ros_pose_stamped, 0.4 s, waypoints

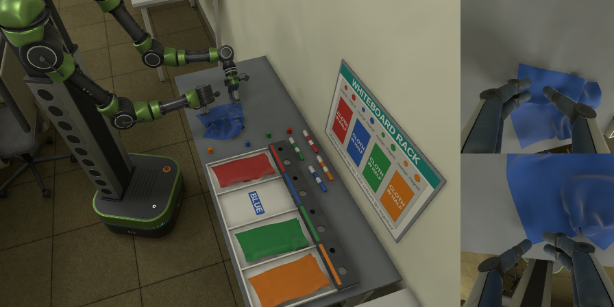R 457 123 54, -11 21 -97, 43 -87 -24, 17, tips 0 -18 146, 12 17 147, -12 17 147. L 602 216 32, 10 -22 -97, 43 -87 24, 17, tips 0 17 145, 12 -17 147, -12 -16 146. Base. Camera 847 -1030 1227, -14 60 -78, 99 16 -6
right_pose: {position: {x: 0.4570, y: 0.1229, z: 0.0541}, orientation: {x: -0.966, y: -0.228, z: 0.031, w: 0.115}}
right_gripper: {position: 0.0173}
right_thumb: {thumb_x: 0.0000, thumb_y: -0.0175, thumb_z: 0.1455}
right_index: {index_x: 0.0115, index_y: 0.0166, index_z: 0.1466}
right_middle: {middle_x: -0.0115, middle_y: 0.0171, middle_z: 0.1466}
left_pose: {position: {x: 0.6021, y: 0.2159, z: 0.0321}, orientation: {x: 0.967, y: 0.224, z: 0.025, w: 0.118}}
left_gripper: {position: 0.0168}
left_thumb: {thumb_x: 0.0000, thumb_y: 0.0173, thumb_z: 0.1454}
left_index: {index_x: 0.0115, index_y: -0.0168, index_z: 0.1468}
left_middle: {middle_x: -0.0115, middle_y: -0.0165, middle_z: 0.1465}
base: {forward: 0.0000, left: 0.0000, turn_left: 0.000}

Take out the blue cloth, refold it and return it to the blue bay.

right_pose: {position: {x: 0.4325, y: 0.1470, z: 0.0206}, orientation: {x: -0.966, y: -0.228, z: 0.030, w: 0.117}}
right_gripper: {position: 0.0171}
right_thumb: {thumb_x: 0.0000, thumb_y: -0.0182, thumb_z: 0.1450}
right_index: {index_x: 0.0115, index_y: 0.0165, index_z: 0.1467}
right_middle: {middle_x: -0.0115, middle_y: 0.0168, middle_z: 0.1465}
left_pose: {position: {x: 0.6124, y: 0.2171, z: 0.0148}, orientation: {x: 0.967, y: 0.224, z: 0.026, w: 0.118}}
left_gripper: {position: 0.0174}
left_thumb: {thumb_x: 0.0000, thumb_y: 0.0173, thumb_z: 0.1456}
left_index: {index_x: 0.0115, index_y: -0.0165, index_z: 0.1467}
left_middle: {middle_x: -0.0115, middle_y: -0.0166, middle_z: 0.1471}
